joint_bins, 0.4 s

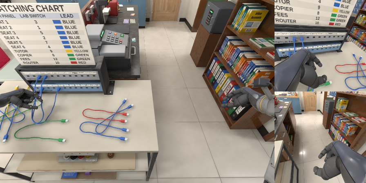R joints 76 35 -40 113 47 -90 32, 458 -370 1058, 28 45 -85, 85 -53 0, 15, tips 15 25 124, 15 68 125, 6 43 74, -10 40 66, -22 39 59. L joints 69 62 -46 39 95 -87 -28, 506 486 985, -1 -71 -70, -100 2 0, 16, tips 15 -25 125, 15 -68 125, 6 -44 75, -10 -40 66, -22 -39 59. Torso joints 633. Base. Head 0 47. Camera 113 1 1494, 68 0 -73, 0 -100 0

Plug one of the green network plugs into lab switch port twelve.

128 128 128 128 128 128 128 40 128 128 128 128 128 128 128 128 128 128 128 128 128 128 128 120 118 131 109 124 136 104 42 128 128 128 128 128 128 128 128 128 128 128 128 128 128 128 128 128 128 128 128 128
